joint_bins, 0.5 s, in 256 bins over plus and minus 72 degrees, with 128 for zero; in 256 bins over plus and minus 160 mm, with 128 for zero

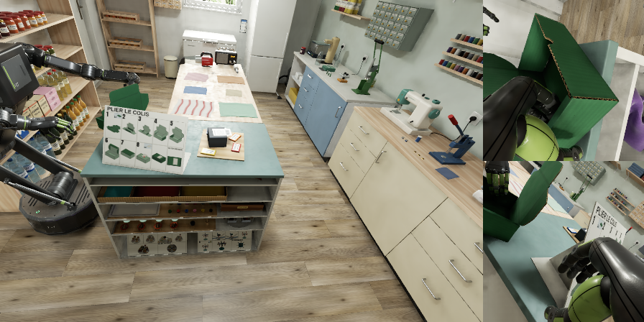R joints -18 47 37 127 83 -64 -21, 392 -343 1013, 36 21 -91, 78 45 42, 47, tips 15 16 125, 21 77 125, 4 78 125, -12 78 121, -28 80 109. L joints 65 16 -48 41 93 -86 -123, 613 102 904, 37 -29 -88, 61 79 0, 29, tips 15 -15 124, 21 -58 126, 4 -60 126, -12 -62 122, -28 -107 101. Torso joints 442. Base. Camera 1001 -1382 1701, 21 75 -63, 98 -17 12

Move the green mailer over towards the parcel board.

128 128 128 128 128 128 128 125 128 128 128 128 128 128 128 128 128 128 128 128 128 128 128 128 128 128 128 128 128 128 55 128 124 128 128 130 127 128 134 127 128 136 128 128 128 128 128 128 128 128
